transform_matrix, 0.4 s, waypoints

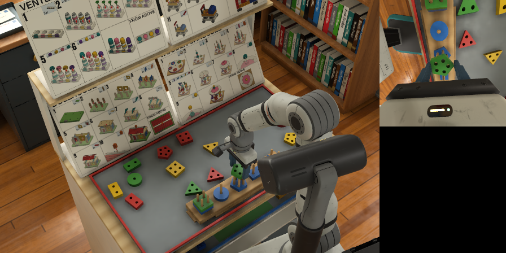R 409 52 953, 0 0 -100, 98 21 0, 56. Base. Camera -503 559 2299, 63 -24 -74, -38 -92 -3
matrix: -0.211 0.978 0.001 0.409 0.978 0.211 -0.002 0.052 -0.002 0.001 -1.000 0.953; gripper: 0.056
base: 0.000 0.000 0.000

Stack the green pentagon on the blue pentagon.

matrix: -0.211 0.978 0.002 0.409 0.978 0.211 0.000 0.054 -0.001 0.002 -1.000 0.947; gripper: 0.052
